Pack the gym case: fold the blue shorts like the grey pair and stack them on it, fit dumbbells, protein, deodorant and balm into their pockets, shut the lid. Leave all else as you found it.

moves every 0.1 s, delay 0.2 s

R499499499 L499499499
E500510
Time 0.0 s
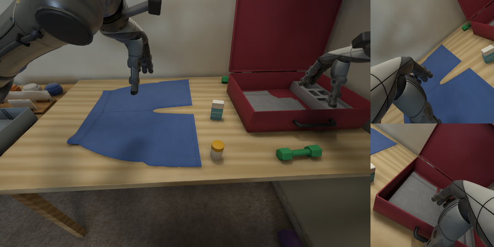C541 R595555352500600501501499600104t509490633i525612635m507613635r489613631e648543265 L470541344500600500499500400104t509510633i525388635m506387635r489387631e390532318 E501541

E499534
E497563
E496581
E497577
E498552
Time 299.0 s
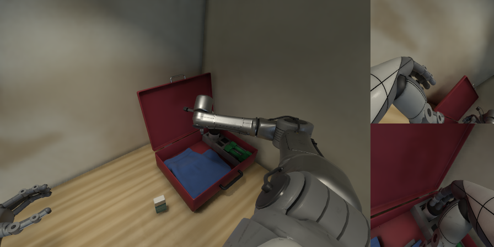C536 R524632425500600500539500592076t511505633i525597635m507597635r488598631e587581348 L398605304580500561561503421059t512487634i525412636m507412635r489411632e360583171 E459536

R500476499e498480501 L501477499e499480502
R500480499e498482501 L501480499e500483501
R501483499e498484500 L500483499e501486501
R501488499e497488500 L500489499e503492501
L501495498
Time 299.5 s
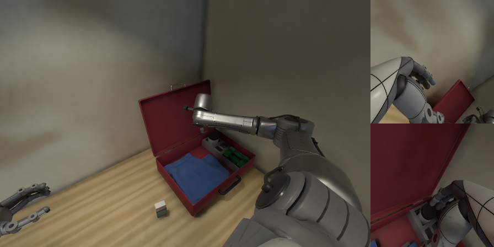C536 R524630425500600500539500592076t511505633i525597635m507597635r488598631e587580348 L398603304579500561561503421059t512487634i525412636m507412635r489411632e359581171 E459536

R500499498 L501499498
hold
hold
hold
B496500500
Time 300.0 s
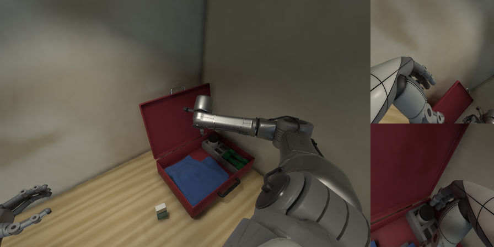C536 R524632425500600500539500592076t511505633i525597635m507597635r488598631e587581348 L398605304580500561561503421059t512487634i525412636m507412635r489411632e360583171 E459536

B484500500
B468500500
B455499500
B448499500
B449500500
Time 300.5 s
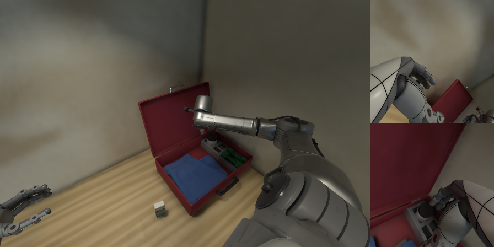C536 R525632424501600500539500592076t511505633i525597635m507597635r488598631e590580345 L399605303580500561561503420059t512487634i525412636m507412635r489411632e362583168 E459536

B457500500
B470499501
hold
hold
hold
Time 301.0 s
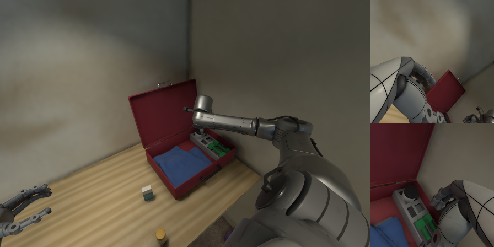C535 R523631426500600501539499592076t511505633i525597635m507597635r488598631e585581351 L397604306579500561561504421059t512487634i525412636m507412635r489411632e358584173 E459536

hold
hold
hold
hold
hold
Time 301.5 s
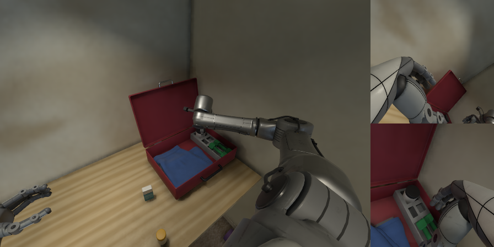C536 R524632425500600500539500592076t511505633i525597635m507597635r488598631e588580347 L398605304580500561561503421059t512487634i525412636m507412635r489411632e360583170 E459536

hold
hold
R499498497t500503500i500498500m500498500r500498500
R498498495500499500500t501507500i500495500m500495500r500495500
R495498492500498500500t502510501i500492500m500491500r500492500
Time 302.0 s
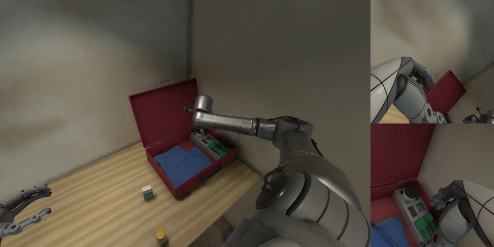C536 R524632425500600500539500592076t511505633i525597635m507597635r488598631e588581348 L398605304580500561561503421059t512487634i525412636m507412635r489411632e360583171 E459536

R492499490500497500500t501506500i500490500m500490500r500490500
R488500488500496500500t501505500i500495500m500495500r500495500
R485501485500495500500i500496500m500496500r500495500
R482500481500493500500t500502500m500499500
R479500477500492500500t500511499i500493499m500496499r500498500
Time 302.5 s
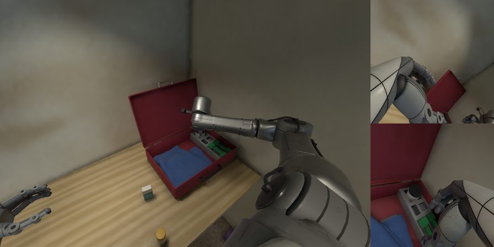C536 R520632422500600500535500594056t513514634i525587635m507587635r489587631e587581348 L398605304580500561561503421059t512487634i525412636m507412635r489411632e360583171 E459536

R475502474500492500500t500501500i500499500m500499500
R473504473500491501500t500507500i500496500m500497500e492508502
R472505473500490501500t499496501i500503501m500501501
R473506473500490500500m500501500
R474506473499490500500
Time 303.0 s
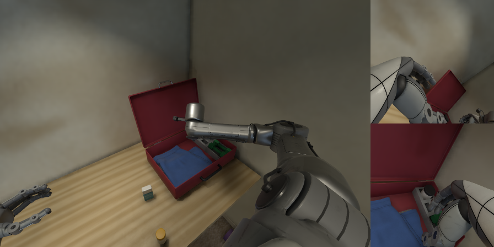C536 R508633410500600501521499598047t514520634i525583635m507584635r489585631e585585348 L398604304580500561561503421059t512487634i525412636m507412635r489411632e360583171 E459536

R474506473499490501500
R474508473500490501500
R473509473500490500500e486511502
R472510474500490500500
R472509475500490501500
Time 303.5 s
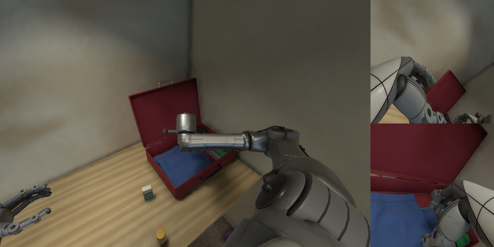C536 R494637396500600501502499600051t513517634i525585636m507585635r489585631e581591348 L398604304580500561561503421059t512487634i525412636m507412635r489411632e360583171 E459536

R473508476499490501500
R474507476499490500500
R473507475500491500500
R472508475500491500500e479512501
R471510473500492501500
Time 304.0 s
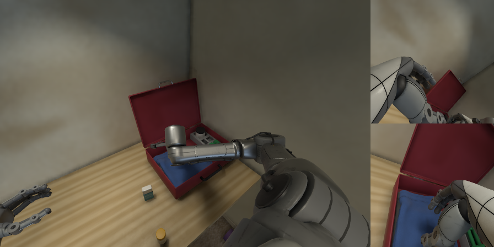C536 R479642383500600500484500599051t513517634i525585636m507585635r489585631e573598348 L398605304580500561561503421059t512487634i525412636m507412635r489411632e360583171 E459536

R469512471500492501500
R468513471500493500500
R470514473500493500500e473515498
R474516476499492500500
R479517480499493501500
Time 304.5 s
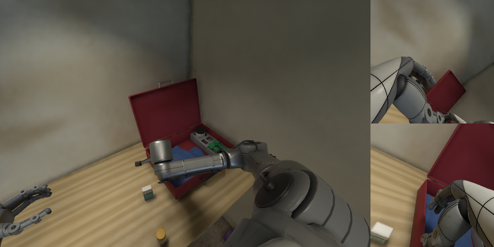C536 R463648369500600501469499595051t513517634i525585636m507585635r489585631e560607347 L398605304580500561561503421059t512487634i525412636m507412635r489411632e360584171 E459536

R485518486500494501500
R491518492500496501500
R495519495
R497520497500499500500e496506496
R498518498
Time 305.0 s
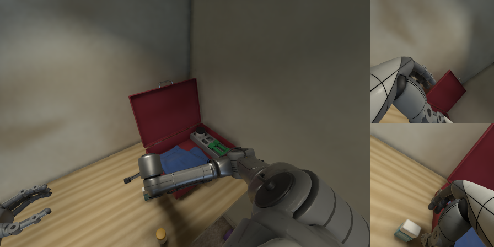C536 R452658360500600500459500591051t513517634i525585636m507585635r489585631e552613345 L398605304580500561561503421059t512487634i525412636m507412635r489411632e360583171 E459536

R500514499
R501509499
R501506499
hold
hold
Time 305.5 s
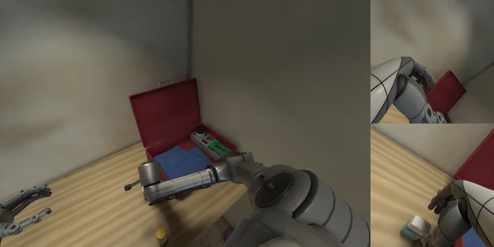C536 R451667359500600500458500591051t513517634i525585636m507585635r489585631e551616342 L398605304580500561561503421059t512487634i525412636m507412635r489411632e360583171 E459536

R501499500
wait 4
R502500500
hold
hold
R501499500
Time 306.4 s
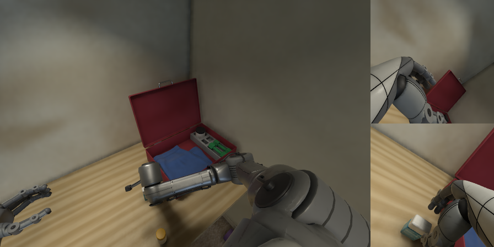C536 R451668359500600500458500591051t513517634i525585636m507585635r489585631e551616342 L398605304580500561561503421059t512487634i525412636m507412635r489411632e360583171 E459536

hold
R501500500t501504499i500495499m500497500r500496500
R501503499m500495500r500495500
R502505499t501504500
R502505500t500505500i500498500m500499500
R502505500t500498500i500501500m500500501
R501505499500499501500t500501500i500499500m500499500
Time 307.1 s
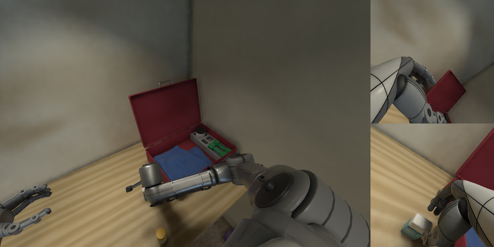C536 R451669359500600500458500591043t514521634i525580635m507580635r489581631e552616342 L398605304580500561561503421059t512487634i525412636m507412635r489411632e360583171 E459536

R501505499t500499500m500499500
R502505500i500499500
R502505500
R501505499
R501505499
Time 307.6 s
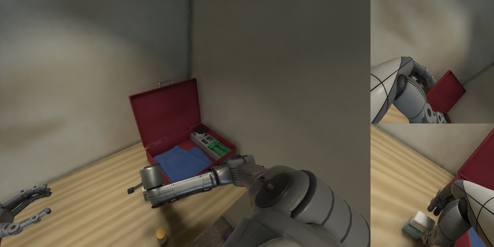C536 R452672360499600500457499590041t514522634i525579635m507580635r489581631e552617341 L398605304580500561561503421059t512487634i525412636m507412635r489411632e360583171 E459536

R501505499
R501504500
R501504500
hold
hold
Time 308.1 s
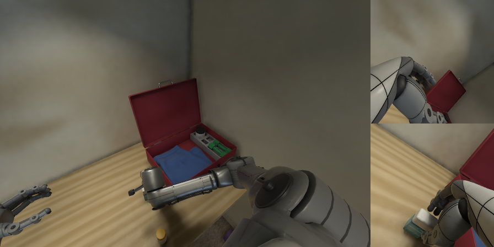C536 R452675359499600500457499590041t514522634i525579635m507580635r489581631e552618340 L398605304580500561561503421059t512487634i525412636m507412635r489411632e360583171 E459536

R501499500t500499500i500501500
Rt500503500i500497500m500496500r500496500
Rt501506500i500494500m500493500r500492500
Rt502510500i500490500m500490500r500490500
Rt502510500i500489500m500489500r500489500
Rt502510500i500490500m500495500r500494500
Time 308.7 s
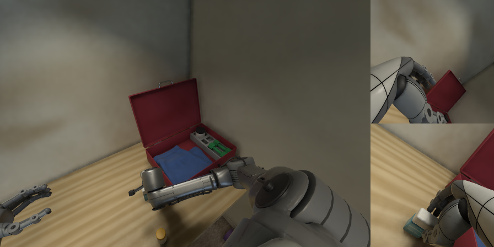C536 R452676360499600500457499590033t514526634i525575635m507575635r489575632e553619339 L398605304580500561561503421059t512487634i525412636m507412635r489411632e360583171 E459536

Rt500499500i500501500m500499500r500495500
Rt500507498i499498499m500499499
Rt501515495i499493497m500496498
Rt502521493i499489496m500494497
Rt501519494
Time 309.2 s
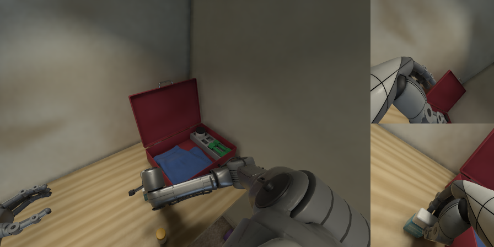C536 R452676360499600500457499590023t515531634i525570635m507570636r489566632e553619339 L398605304580500561561503421059t512487634i525412636m507412635r489411632e360583171 E459536

Rt501519494i498488496m499492497r500498500
Rt501519495i498488497
Rt501519494
Rt501519494
Rt501519494
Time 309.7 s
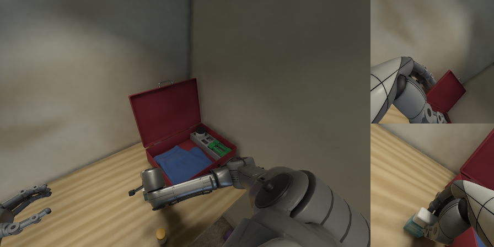C536 R452676360499600500457499590021t516532634i524569635m506569635r489564632e553619339 L398605304580500561561503421059t512487634i525412636m507412635r489411632e360583171 E459536

Rt501519494
Rt501519494
Rt501519494
Rt501519494
Rt501519494
Rt501519494
Rt501519494
R501497500t501519494
R500495500t501519494
R500493499t500519494e497496505
R501490499t500519494
R502486500t500519494
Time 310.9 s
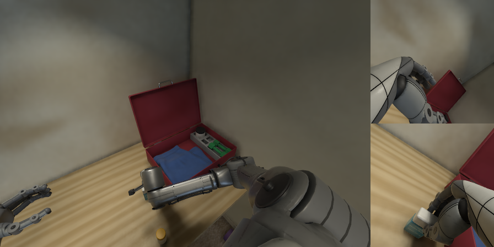C536 R452675360499600500457499590021t516532634i524569635m506569635r489563632e553618340 L398605304580500561561503421059t512487634i525412636m507412635r489411632e360583171 E459536

R501483500t500519494
R501482500t500519494
R501481500500501499500t500519494
R502479501t500519494
R502477501t500519494
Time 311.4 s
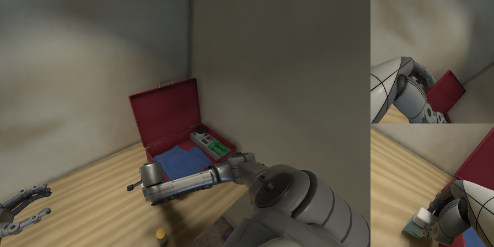C536 R452667360499600500457499590021t516532634i524569635m506569635r489563632e553616342 L398604304580500561561503421059t512487634i525412636m507412635r489411632e360583171 E459536

R503476502501502500500t500519494e497490508
R505474504500504500500t500519494
R509472508500506500500t500519494
R513470513500507500500t499519494
R517470517500507499500t499519494
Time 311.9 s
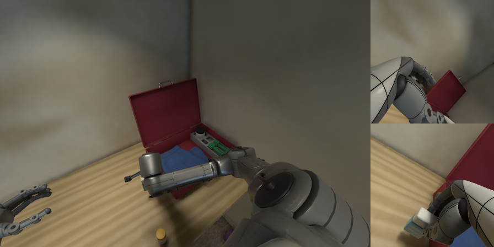C536 R453655362499600501462499592021t516532634i524569635m506569635r489563632e553611345 L398605304580500561561503421059t512487634i525412636m507412635r489411632e360583171 E459536

R521474520500507499500t499519494
R523478522500507500500t499519494e514483508
R523484521500508500500t499519494
R522490521500509500500t499519494
R522494521500510499500t499519494
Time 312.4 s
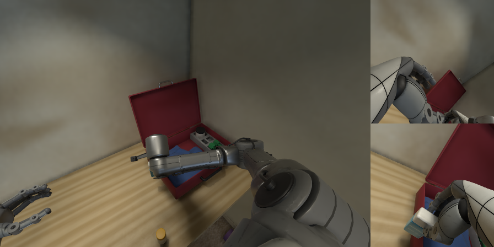C536 R462642371500600501473499596021t516532634i524569635m506569635r489563632e558604349 L398605304580500561561503421059t512487634i525412636m507412635r489411632e360583171 E459536

R522495522501511499500t499519494m500493498
R521496522501511500500t499519494e508493501
R522497524500511500500t499519494
R523497526500511500500t499519494
R524497527501511500500t499519494
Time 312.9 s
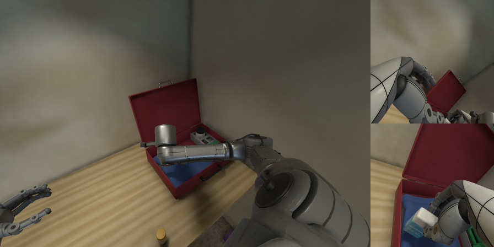C536 R475639384500600501493499600021t516532634i524569635m506569636r489563632e565601350 L398605304580500561561503421059t512487634i525412636m507412635r489411632e360583171 E459536

R524497527501512500500t498519494
R524498528500512500500t498519494e505493503
R524497528500511499500t498519494
R525496527501511499500t498519494
R524497526501511500500t498519494
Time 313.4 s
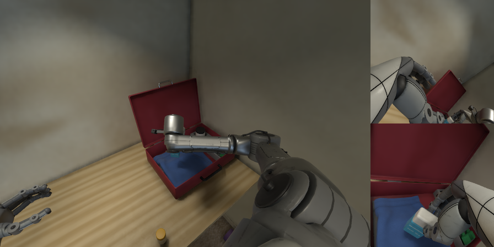C536 R487638399500600500514500599021t516532634i524569635m506569636r489563632e569597350 L398604304579500561561503421059t512487634i525412636m507412635r489411632e360583171 E459536

R524498526501511500500t498519494
R524498526501511500500t498519494
R524498526500511500500t498519494e499494503
R524499526500511500500t498519494m500492497
R526498526501512500500t498519494
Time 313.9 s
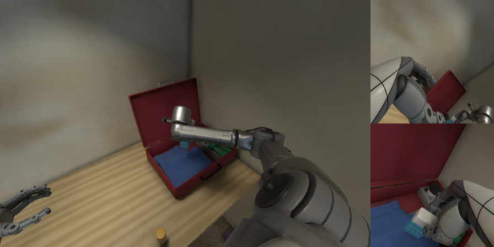C536 R500638414500600500534500594021t516532634i524569635m506569636r489563632e572594350 L398604304579500561561503421059t512487634i525412636m507412635r489411632e360583171 E459536

R527500526501511499500t498519494
R528501528501511499500t498519494e495495504
R528503529501511500500t498519494
R527504529501511500500t498519494
R526506528501511500500t497519494
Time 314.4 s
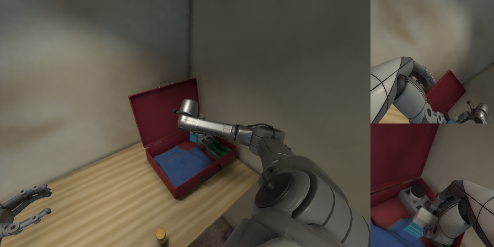C536 R514639430501600500553500585021t516532634i524569635m507569636r489563632e571592352 L398605304579500561561503421059t512487634i525412636m507412635r489411632e360583171 E459536

R525507526501511499500t497518494
R522507523501511499500t497518494
R519508519501511500500t497519494i499488496
R515508514501510500500t497519494
R512509510501509499500t497519494
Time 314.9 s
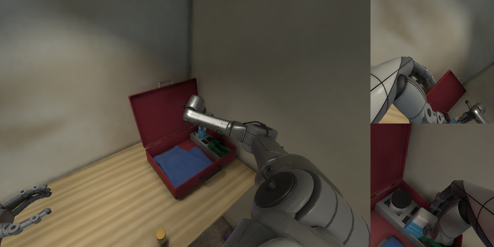C536 R527643444501600499570500572021t516532634i524569635m507569636r489563632e565591354 L398605304579500561561503421059t512487634i525412636m507412635r489411632e360583170 E459536

R508509507501507499500t497519494
R505512504501504500500t497519494e488502503
R504514503t497519494
R504515502501501500500t497519494
R503515501t497519494
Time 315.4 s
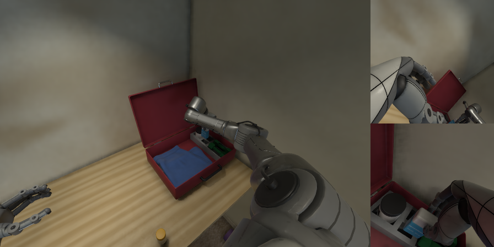C536 R532649449500600500578500562021t516532634i525569635m507569636r489563632e558592356 L398605304579500561561503421059t512487634i525412636m507412635r489411632e360583170 E459536

R502515500501501500500t497519494
R502512499t497519494
R501509498500501500500t497519494
R500506498t497519494
R500503499t497519494
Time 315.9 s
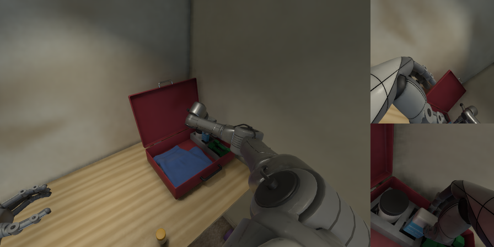C536 R534658450500600500579500561021t516532634i525569635m507569636r489563632e555595355 L398604304579500561561503421059t512487634i525412636m507412635r489411632e360583170 E459536

Rt497519494
R500499498t497519494
Rt497519494
Rt497519494
Rt497519494
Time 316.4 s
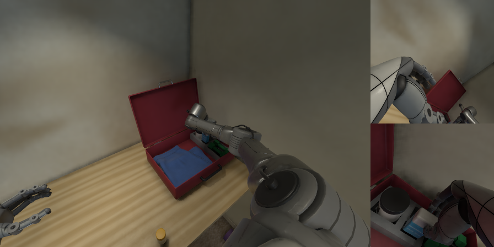C536 R534660451500600500579500561021t516532634i525569635m507569636r489563632e553596355 L398604304580500561561503421059t512487634i525412636m507412635r489411632e360583170 E459536

Rt497519494
Rt497519494
R500497498t497519494
Rt497519494
R500498498t497519494
Rt497519494
Rt497519494
Rt497519494
R501499498501500500500t496519494
R501500498502500500500t496519494
R501501498502500500500t496519494
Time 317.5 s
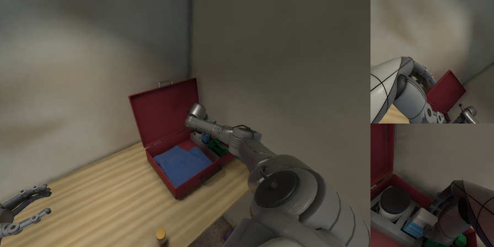C536 R533659450500600500579500561021t516532634i525569635m507569636r489563632e553596355 L398604304580500561561503421059t512487634i525412636m507412635r489411632e360583171 E459536

R500501499t496519494
R500501498501500501500t496519494
R501500498t496519494
R501500498t496519494
R500500499t496519494
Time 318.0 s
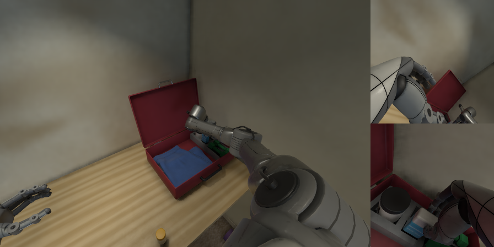C536 R534661450500600502579499561021t516532634i525569635m507569636r489563632e554597354 L398604304580500561561503421059t512487634i525412636m507412635r489411632e360583170 E459536

R500501499t496518494
Rt496518494
R500500498t496519494
R500501498t496519494i499489497
R500501499t496519494
